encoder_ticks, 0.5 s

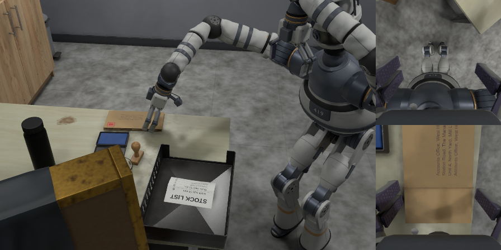R joints 146 50 43 82 -90 -62 71, 551 -426 12, 28 -25 -93, -67 -75 1, 120. L joints 165 4 100 76 -43 -110 85, 280 -29 330, 0 0 -100, 0 -100 0, 120. Torso joints 350. Camera 1213 643 962, -49 -62 -61, -78 62 0
3707,2620,2537,2983,1029,1342,2855,120,3925,2096,3189,2914,1558,793,3020,120,350

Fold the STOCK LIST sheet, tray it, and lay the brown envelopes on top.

3708,2623,2537,2985,1029,1343,2854,100,3925,2096,3189,2914,1558,793,3021,120,350
